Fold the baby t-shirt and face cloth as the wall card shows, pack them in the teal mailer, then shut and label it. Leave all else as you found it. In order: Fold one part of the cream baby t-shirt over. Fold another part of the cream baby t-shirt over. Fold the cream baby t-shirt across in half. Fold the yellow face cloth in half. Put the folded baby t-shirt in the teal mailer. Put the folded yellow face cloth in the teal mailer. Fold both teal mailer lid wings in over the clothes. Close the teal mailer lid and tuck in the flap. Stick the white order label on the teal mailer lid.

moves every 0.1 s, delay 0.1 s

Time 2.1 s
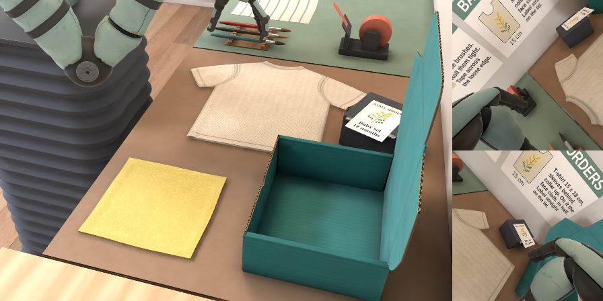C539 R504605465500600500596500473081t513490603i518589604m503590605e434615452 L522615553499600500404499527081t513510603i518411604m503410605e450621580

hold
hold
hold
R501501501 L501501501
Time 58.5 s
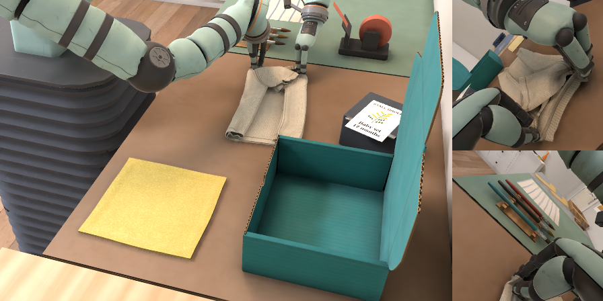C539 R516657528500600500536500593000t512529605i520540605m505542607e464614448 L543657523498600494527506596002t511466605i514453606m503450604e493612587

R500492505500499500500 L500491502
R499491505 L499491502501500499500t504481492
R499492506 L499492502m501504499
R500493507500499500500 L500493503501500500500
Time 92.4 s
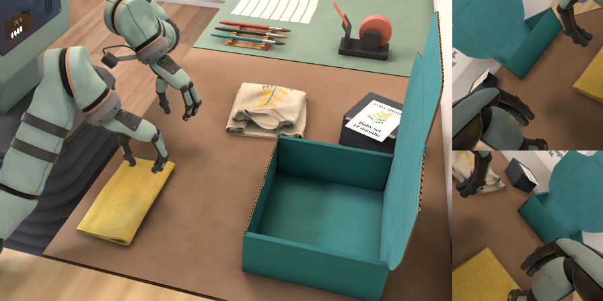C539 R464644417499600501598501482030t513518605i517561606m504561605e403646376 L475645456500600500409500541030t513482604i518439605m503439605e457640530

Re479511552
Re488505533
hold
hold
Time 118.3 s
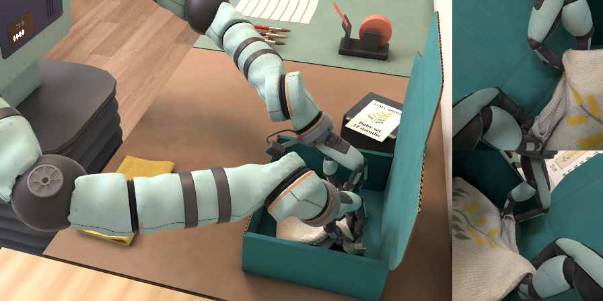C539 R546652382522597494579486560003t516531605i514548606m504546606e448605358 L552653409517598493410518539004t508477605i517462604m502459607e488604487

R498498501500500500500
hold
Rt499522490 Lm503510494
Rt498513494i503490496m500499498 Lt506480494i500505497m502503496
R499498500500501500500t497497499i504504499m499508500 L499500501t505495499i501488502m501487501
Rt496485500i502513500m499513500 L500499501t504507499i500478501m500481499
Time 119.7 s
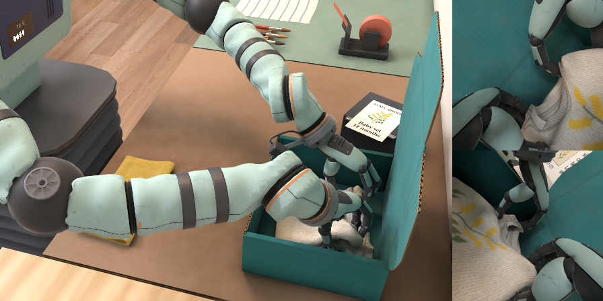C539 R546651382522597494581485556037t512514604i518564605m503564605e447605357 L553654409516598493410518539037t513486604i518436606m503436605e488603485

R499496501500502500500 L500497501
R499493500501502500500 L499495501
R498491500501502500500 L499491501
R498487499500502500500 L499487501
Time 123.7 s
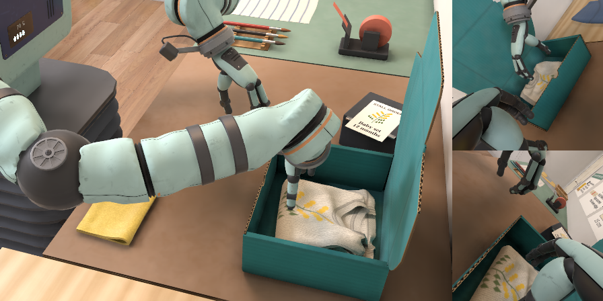C539 R528637396499600496533504594075t512495604i518583605m503582605e452595358 L505629433502600499413502550034t513484604i518438605m503437605e493605517

R499510505499492500500 L486503502
R499510503499494500500 L489502502
R498510501499497500500 L494500501500500501500
R498511501499498500500
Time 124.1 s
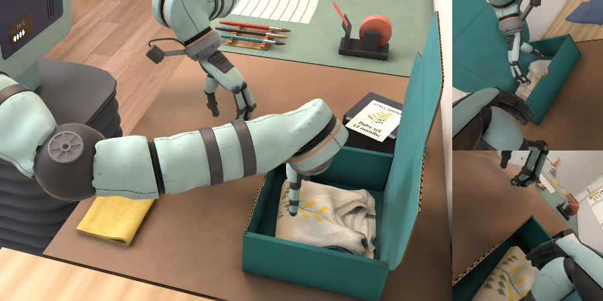C539 R528642398499600495523505597075t512495604i518583605m503582605e455597362 L499631434501600500414501551034t513484604i518438605m503437605e492606517

R499513500
R499514501500499500500
R499513501
R499511500500499499500
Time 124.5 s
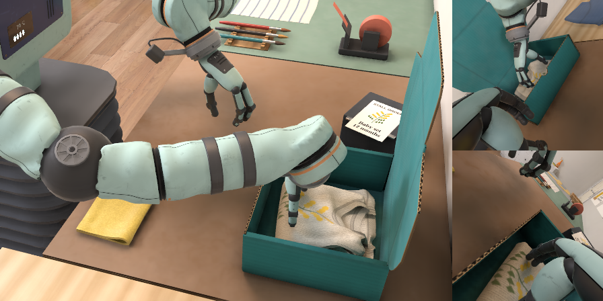C539 R528649398499600495521505598075t512495604i518583605m503582605e455599365 L499631434500600500414500551034t513484604i518438605m503437605e493606517

R498508500
R498504501
R498501501
R497500501
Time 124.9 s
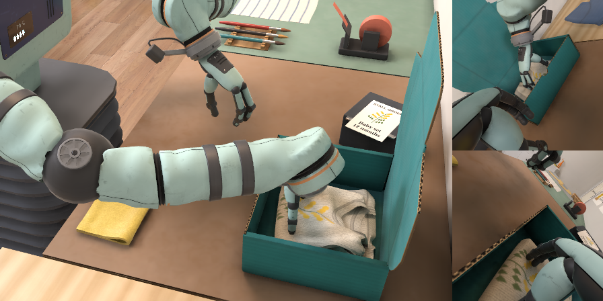C539 R528652398499600495520505598075t512495604i518583605m503582605e455601366 L499631434500600500414500551034t513484604i518438605m503437605e493606517

R496499501500502500500
R495498501500503500500
R494498502500503500500
R493498502500503500500
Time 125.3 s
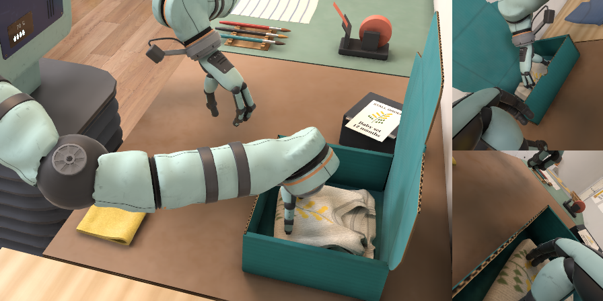C539 R527652398499600495523505597075t512495604i518583605m503582605e453602364 L499631434500600500414500551034t513484604i518438605m503437605e493606517

R492499502500504500500
R493499503500504500500
R494498502500503500500
R494499502500503500500
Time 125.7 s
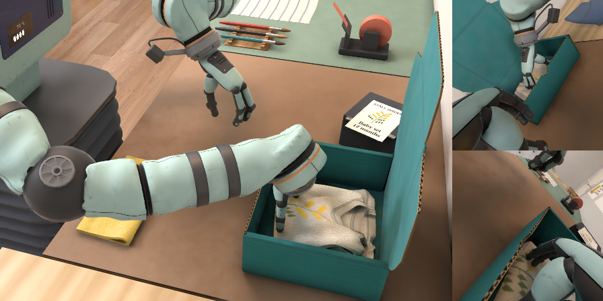C539 R524652399499600495529505596075t512495604i518583605m503582605e450604361 L499631434500600500414500551034t513484604i518438605m503437605e493606517

R495499501
R496498501500502500500
hold
hold
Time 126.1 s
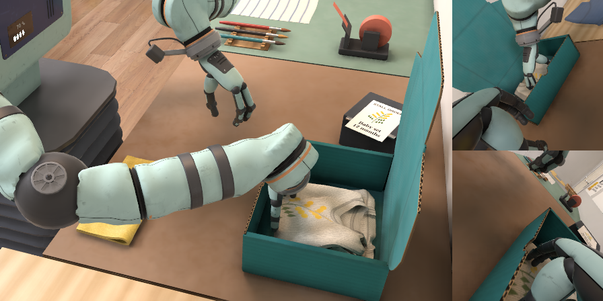C539 R523653399499600495532505595075t512495604i518583605m503583605e449605359 L499631434500600500414500551034t513484604i518438605m503437605e493606517

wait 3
L498499500
hold
hold
L499498500
hold
R499497500t500503500i500497500m500497500 Lt500499500i500501500m500501500
R501493500t500509500i500492500m500492500 L498499501t500496500i500502500
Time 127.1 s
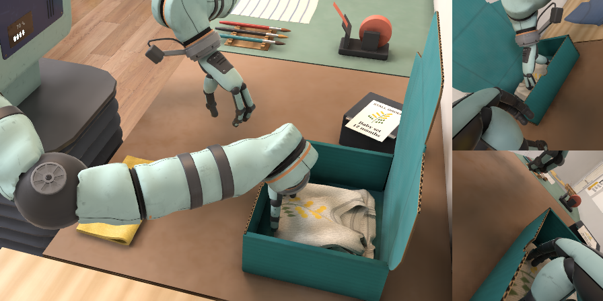C539 R523653399499600495532505595075t512495604i518583605m503582605e448605358 L499631434500600500414500551034t513484604i518438605m503437605e493606517

R503488499501500500500t500512500i500488500m500488500 L497499501t500499500i500501500
R504483498t500512500i500489500m500488500 L496499501
R504481497t500512500i500489500m500488500 L496499501500501500500i500499500
R503481498501501500500t500501500i500499500m500499500 L495499501t500501500
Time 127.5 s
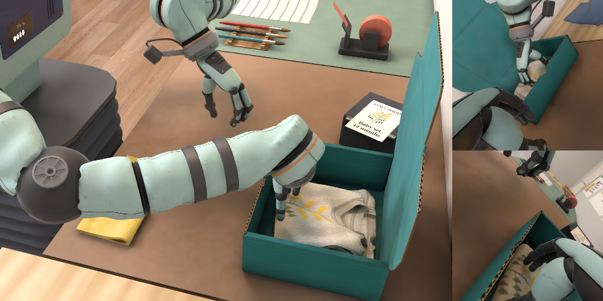C539 R524648399499600496532505595052t513506605i518571605m503571605e450602359 L498631434500600500414500551031t513482604i518439605m503438605e492606516

R502479498501502499500t500507500i500496500m500498500 L495499501
R499478496501504499500t500501500m500497500 L495500500
R496477495501506499500t500504500i500495500m500495500e496488489 L495500500
R494476493501509499500t500501500i500498500m500498500 L494499501
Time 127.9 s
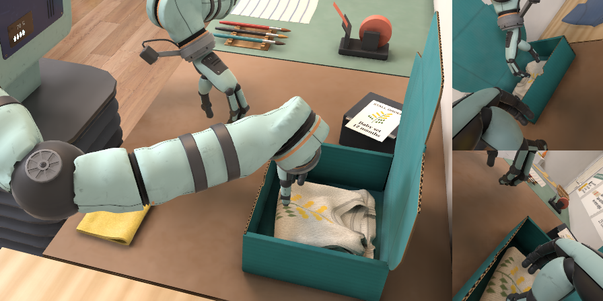C539 R525639397500600497536503593039t513513605i518565605m503565605e450599356 L497631434500600500414500551032t513483604i518438605m503438605e492607516

R491476492502511499500t501509499i500494499m500498499 L494499501500501500500
R490481492502512500500t500502500i500498500m500498500 L494500500
R490487492501512500500t500504500i500497500m500498500 L494500500
R488493493501512500500t500499500i500501500 L495500500
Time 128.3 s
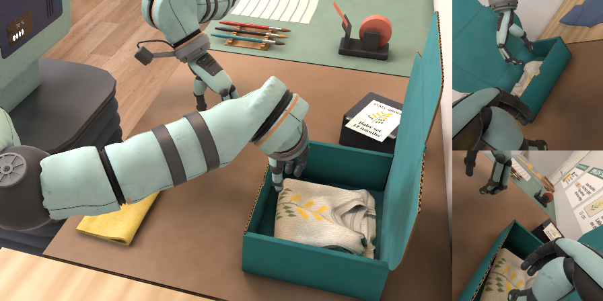C539 R522630393500600499552500585031t513518604i518561605m503562605e445594348 L494632434500600500415500552032t513483604i518438605m503438605e492607516

R485497494500513501500 L494501500500501500500
R481499494500513501500 L493501499
R478500495500513501500t500499500 L493502498
R475500496499514501500 L493502497501501501500
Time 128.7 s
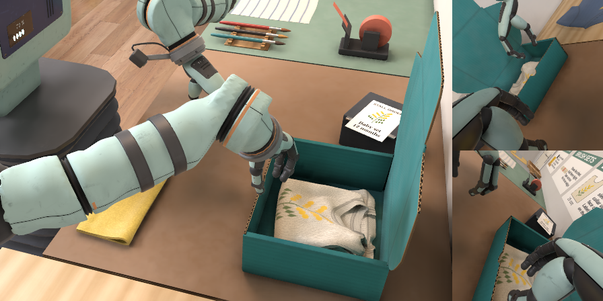C539 R515629390500600499568501573032t513517604i518562605m503562605e437593341 L492633433500600500415500553032t513483604i518438605m503438605e492608515

R473500497499514502500 L492503496
R472500499499513502500 L492503496
R471501499499513502500 L492504496500501500500
R471501500499513502500 L492504496500501501500
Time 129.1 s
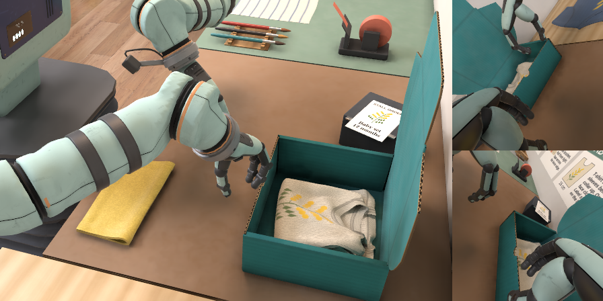C539 R503630388498600498582503557032t513517604i518562605m503561605e427590334 L489635431499600501416499554032t513483604i518438605m503438605e491609513

R472501501499512502500 L492504496500501501500
R473502502499511502500 L491504497501501501500
R475502502499510502500 L491505497
R476504503499510502500 L491506497500501501500
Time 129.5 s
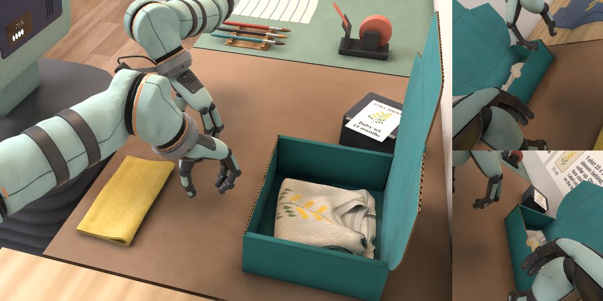C539 R491631388495600497591506541032t513517604i518562605m503561605e419588330 L485638429498600502417497555032t513483604i518438605m503438605e490610510

R477506504499509502500 L490506497501501501500
R477509505500508502500 L489507497501501502500
R476513505500508502500 L489509497501501502500
R476515506499508502500 L488510497502501502500
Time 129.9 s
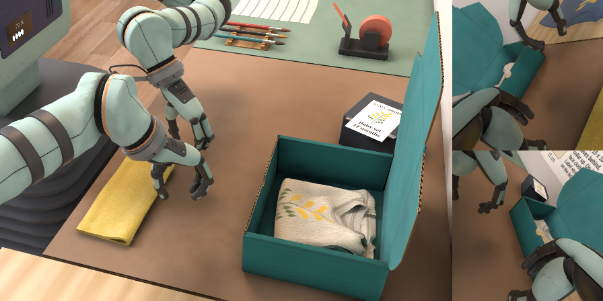C539 R481635389492600497596508528032t513517604i518562605m503561605e414587328 L481641427495600503417494556032t513483604i518438605m503438605e489612508

R477516506499508503500 L487510497502501503500
R478517505500508503500 L488510498
R479517505500507502500 L489509498501500502500
R481516505500506501500 L489508498501501502500
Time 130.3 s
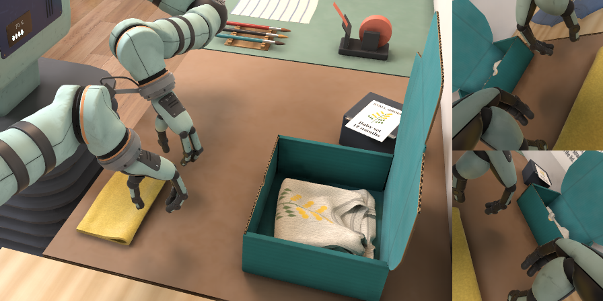C539 R471643391489599498598511516032t513517604i518562605m503561605e410591327 L476647425492600506418490557032t513483604i518438605m503438605e487615505

R483514505499505501500 L490508498501501502500
R486511504499504501500 L492506499501500502500
R489508503500503501500 L494504499
R494503502
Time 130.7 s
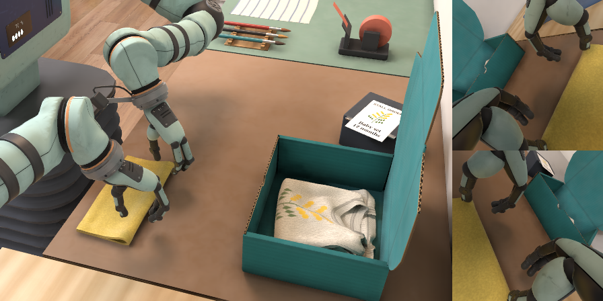C539 R464649392487599498599513509032t513517604i518562605m503561605e407596328 L472650424489599508419487557032t513483604i518438605m503438605e485617503

L499499501500501500500
hold
L500499501500500500500
hold
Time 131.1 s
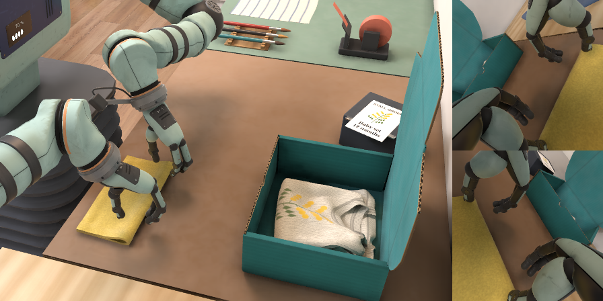C539 R463650393487599499599513508032t513517604i518562605m503561605e406596328 L472651424489599508419486558032t513483604i518438605m503438605e485618502

hold
R500499501
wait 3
R496503502500500498500 L496502502499500498500
R493506503500500497500 L493506503498500497500
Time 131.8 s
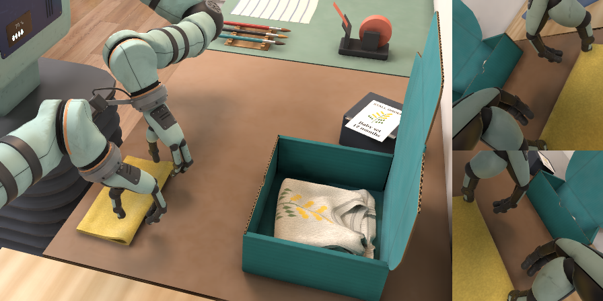C539 R463651393487599499599513508032t513517604i518562605m503561605e406596328 L472651424489599508419486558032t513483604i518438605m503438605e485618502

R492507503500500496500 L492507504497500497500
R492508503500500495500 L493507504497500497500
R495507503500500496500 L496507502498500497500
R498506502500500498500 L498506501498500498500
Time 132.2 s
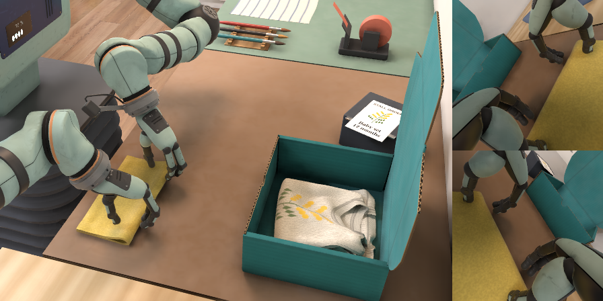C539 R460655393494600499599506508032t513517604i518562605m503561605e402600328 L469655425494600504419493558032t513483604i518438605m503438605e483621504

R499506501500500498500 L499505501498500498500
R499505501 L499505502
R498503501500500499500 L499504502
R499502501500500499500 L499502501499500499500
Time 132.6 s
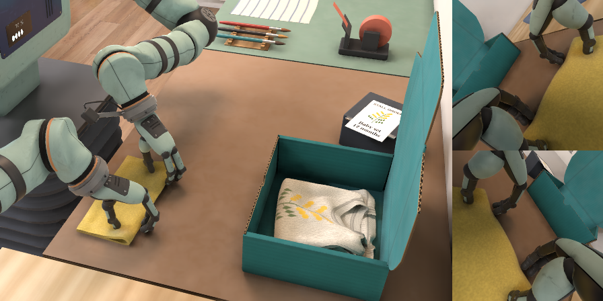C539 R460657394496600500600504508032t513517604i518562605m503561605e400602329 L469658425497600503419496558032t513483604i518438605m503438605e481622505

R499502501 L499502501
hold
R500502500
Lt500502501
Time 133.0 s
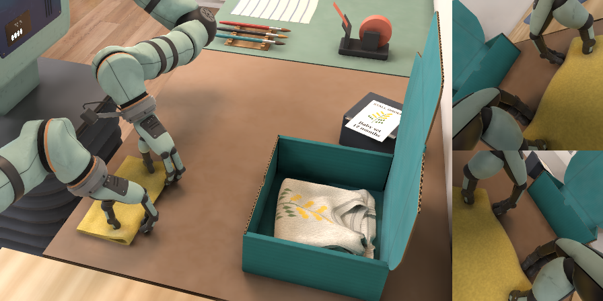C539 R460658394496600500600504508031t512518604i518562605m503561605e399603329 L469658425497600502419497558031t513482604i518438605m503438605e481623506

Rt501501501i500498500m500497500 Lt500499501i500502500m500502501
Rt500503500i500496500m500495500 Lt500497500i500504500m500504500
R498502500t500504500i500496500m500495500 L499501502t500496500i500504500m500505500
R497502500i500496500m500495500 L499502502t500496500i500504500m500505500
Ri500496500m500495500 L498502502i500504500m500505500
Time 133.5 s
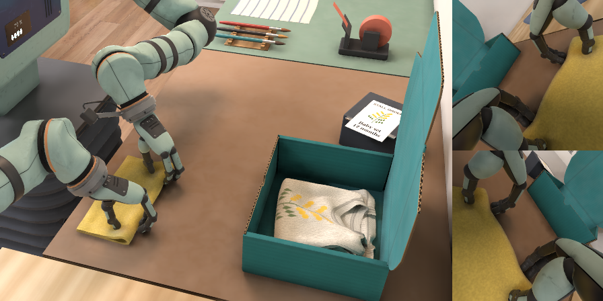C539 R459658394496600500600504508026t512519604i518559605m503557605e399602329 L468658425497600502419496558027t513481604i518441605m503441605e481623506

R498502500t500503501i500496500m500495500 L498502502t500496500i500504500m500505500
R497502500i500496500m500495500 L498502502i500505500m500505500
R497502500t501503501i500496500m500495500 L498502503t500497500i500505500m500505500
R497502500t501504500i500495500m500494500 L498502503t500497500i500505500m500505500
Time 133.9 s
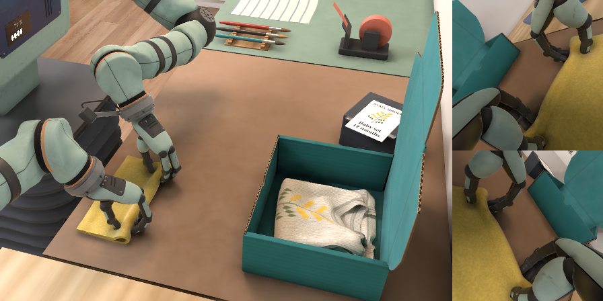C539 R458658394496600500600504508018t512523604i518555605m503552605e398602328 L468658426497600502419497558018t513477604i518446605m503447605e481623506

R497502500t500504500i500495500m500494500e494506501 L498502502i500505500m500505500
R497502500t500504500i500495500m500494499e491511503 L498502502t500498501i500506500m500505500
Rt500504500i500494500m500493499e488515505 L498502502t500498501i500507500m500506500
R498503500t500504500i500493499m500493499e486516507 L498502502t500497500i500508499m500506499
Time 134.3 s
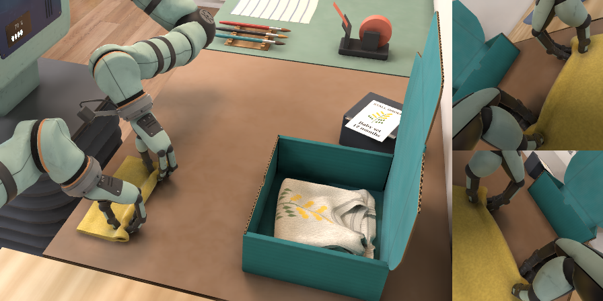C539 R457657393496600500600504508009t512527604i518550606m503547606e396604329 L467658426497600502419497558010t513474604i518450606m503452606e481624506

Rt500499500i500492499m501493499e490511505 Lt500495500i500509498m500507499
Rt500499500i500492499m501498499 Li499504499m500507499
Rt500505499i499494498m501495497 Lt500499500i499505499m500504499
Rt501512497i498491496m500493496 Lt500491497i499511497m501505497
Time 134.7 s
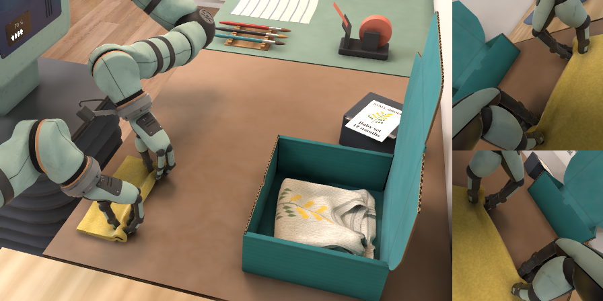C539 R457657393497600500600503508006t513527604i519547607m503544607e393608330 L467658426497600502419497558006t513473605i519452607m503456607e481624506

Rt502519494i498488494m501490495 Lt501484495i499516495m501508496
Rt502519493i499487494 Lt502479493i498518493m501510495
Lm501509495
Lm501509495
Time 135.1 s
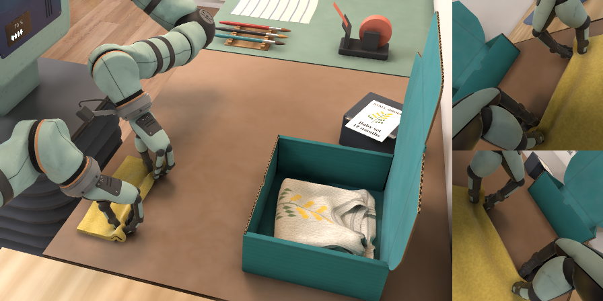C539 R457657393497600500600503508004t513529604i518545606m504544606e393608330 L467658426497600502419497558004t513472605i519455606m503457606e481624506

hold
hold
Li500516493m502508496
R499502500 L500502502
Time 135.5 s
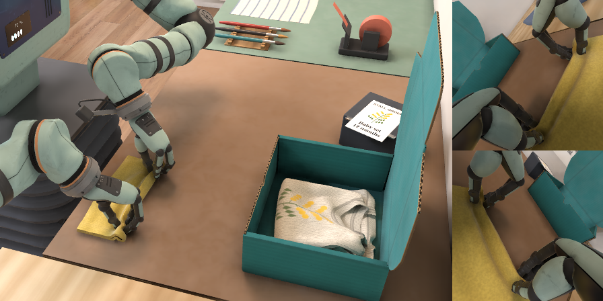C539 R457658393497600500600503508003t514529604i519545606m505544607e393608330 L466658426497600502419497558002t513472605i516455606m501458606e480624506

R503498500 L503499501501500500500
R507494499500500501500 L508494500502500501500
R511489498499500502500 L512489499502500502500e509489498
R514484497499500503500 L513485499501500502500
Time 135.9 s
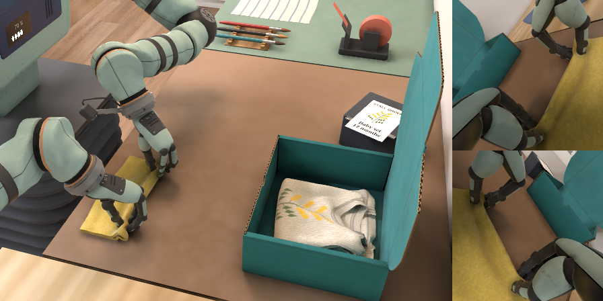C539 R459657393496600500600504508003t514529604i519545606m505544607e395607330 L468657426496600503419495558002t514472605i516456606m502460605e481623506

R515482497500500503500 L515482498501500502500
R516480497500500503500 L516481498502500502500
R517479497 L516480498
R517479497499500501500 L517479498501500501500
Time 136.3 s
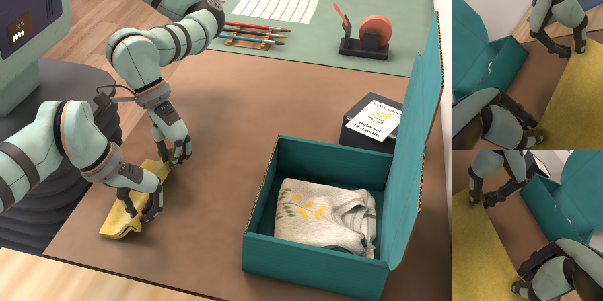C539 R466649392491600499599509508003t514529604i519545605m505544606e402603329 L475649424493600505419491558002t514472605i516456606m502460605e485618505

R517478497 L518479499
R518477497 L519477499
R519474497 L519474498500500499500
R519472497500500499500 L519473499
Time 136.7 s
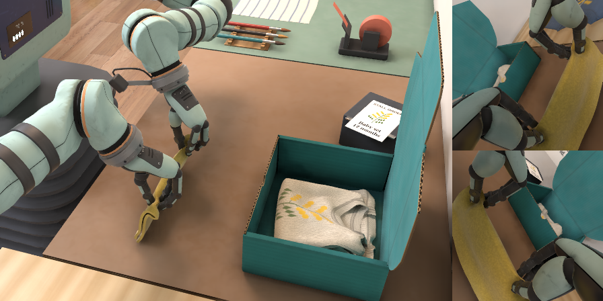C539 R474640390490600499599510508003t514529604i519545605m505544606e410598329 L484640423492599506419490558002t514472605i516456606m502460605e489611504

R520471498 L521472499499500499500
R521471498500500498500 L521471499498500498500
R521472497 L522472499
R521474497500500498500 L522475499499500498500
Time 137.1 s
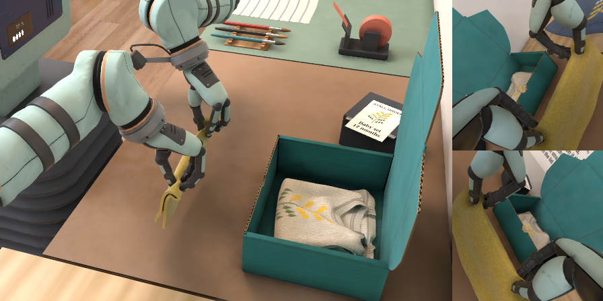C539 R484628389492600499599508508003t514529604i519545605m505544606e417592330 L493628422494600505419492558002t514472605i516456606m502460605e493603504

R522478497500500498500 L523478498
R522482497500500498500 L523481498499500498500
R523485496500501498500 L523485498499500498500
R524488496500500498500 L524488498499500498500
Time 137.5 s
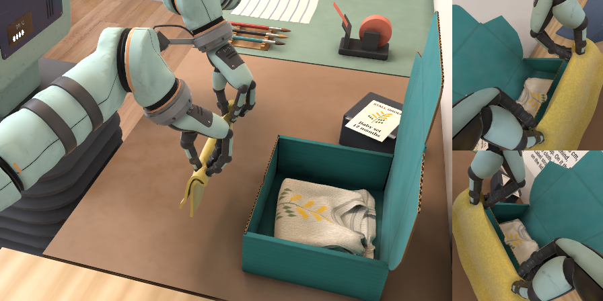C539 R494620388494600500600506508003t514529604i519545605m505544606e423588331 L503620420496600503419495558002t514472605i516456606m502460605e495597503

R525489496500500497500 L526490498499500498500
R526490496 L527490497498500498500
R526491496499500498500 L526491497498500498500
R525492496499500497500 L526493497499499498500t501480492
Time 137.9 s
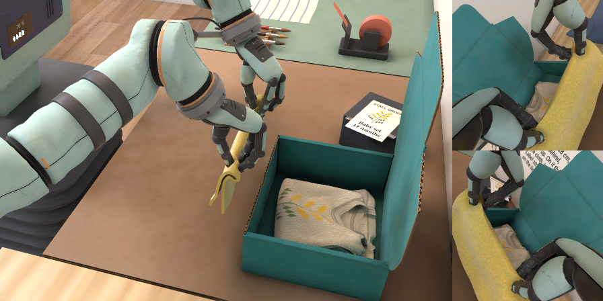C539 R506616386497600500600503508003t514529604i519545605m505544606e429588334 L515616418498600502419497558002t514472605i516456606m502460605e496595503

R523494496500500497500 L524495497499500498500
R521495495 L521495497499500498500
R519498496500500498500 L519498497499500498500
R518501496500500497500 L518501497499500498500
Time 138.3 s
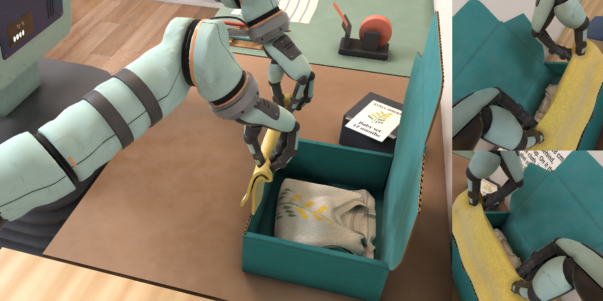C539 R516615384499600500600501508003t514529604i519545605m505544606e435588338 L525615417499600501419499558001t514471605i516455606m502460605e496594501

R517504495 L518505497498500498500
R516507495500500498500 L517508497
R515509496 L515509498499500498500
R513509497499500498500 L513509498
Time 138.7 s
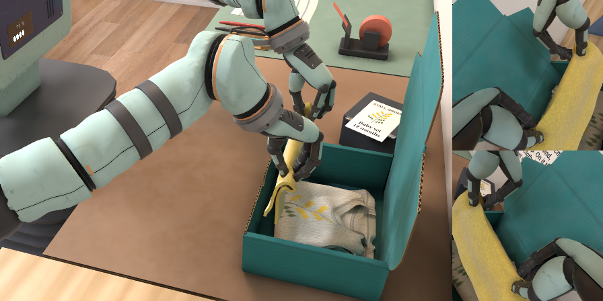C539 R524618382502600501600498508003t514529604i519545605m505544606e438591341 L533618415501600499419502558001t514471605i516455606m502460605e496594499

R510507497 L511508499
R507506498 L508506499499500499500
R504503499500500499500 L504503500
hold
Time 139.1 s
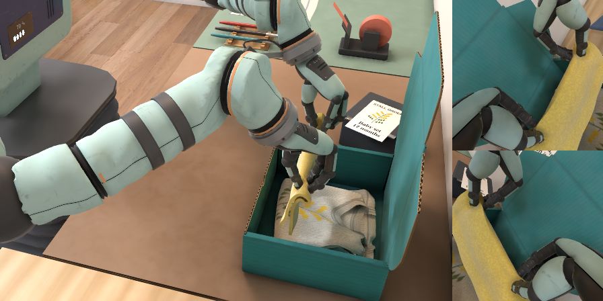C539 R529622381503600500600497508003t514529604i519545605m505544606e440593344 L538622413502600498419503558001t514471605i516455606m502460605e495595497

hold
R499498500
hold
hold
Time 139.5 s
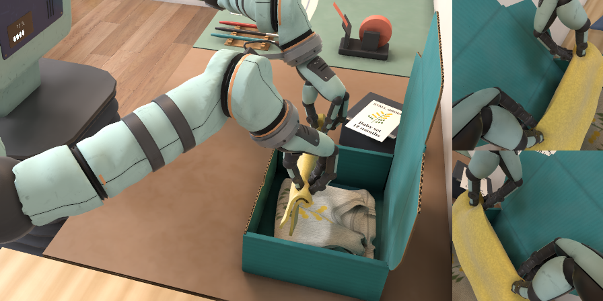C539 R529622381504600500600496508003t514529604i519545605m505544606e440594344 L538622413503600498419503558001t514471605i516455606m502460605e495596497

hold
hold
hold
hold
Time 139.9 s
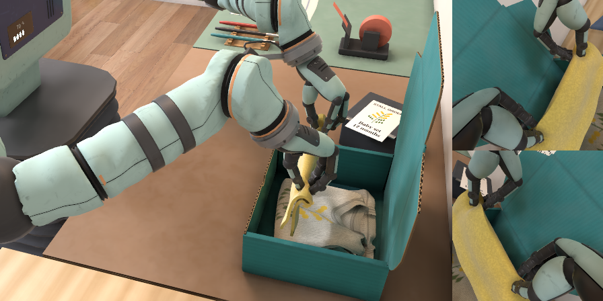C539 R529622381504600500600496508003t514529604i519545605m505544606e440594344 L538622413503600498419503558001t514471605i516455606m502460605e495596497

hold
hold
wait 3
R496501502 L497502503
R494505503500500501500e499507502 L494506503501499501500
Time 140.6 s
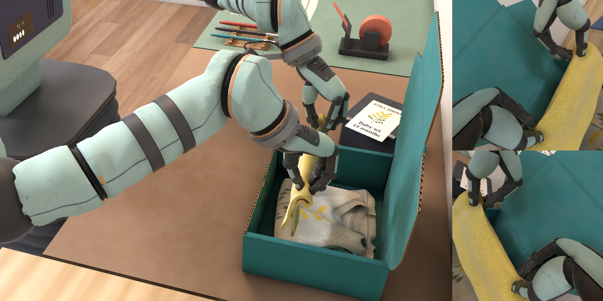C539 R529622381504600500600496508003t514529604i519545605m505544606e440594344 L538622413503600498419503558001t514471605i516455606m502460605e495596497

R493508503500500502500 L492509504
R492510503500500502500 L492510504501500501500
R492510503 L493511504501500502500
R494510502500500501500 L495511503
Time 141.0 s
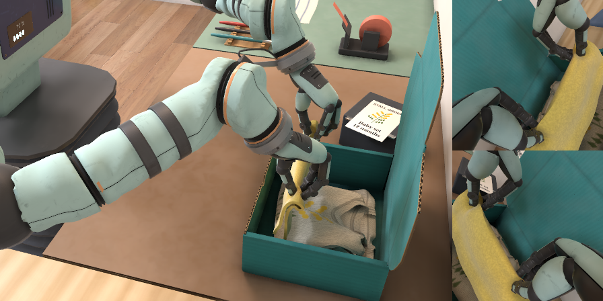C539 R527625382502600500600498508003t514529604i519545605m505544606e439597344 L536626414502600499418502558001t514471605i516455606m502460605e494598498

R498511501 L498511502
R501511500 L501511501500500499500
R504511499499500499500 L504511500
R506511498499500498500 L506511500499500499500
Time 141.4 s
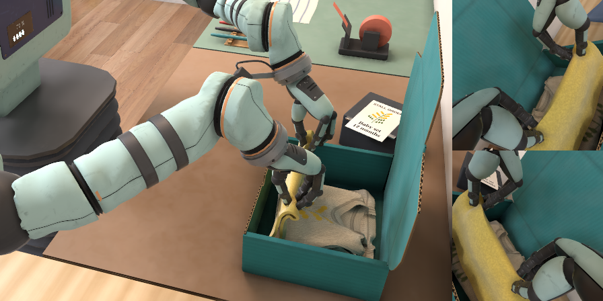C539 R525632382500600500600499508003t514529604i519545605m505544606e438599344 L535632415501600500419501558001t514471605i516455606m502460605e493601499

R506510498500500498500 L507511500499500498500
R506510498500500498500 L508510500499500498500
R507509498500500498500 L507509499499500498500
R507508498500500498500 L507508499499500498500
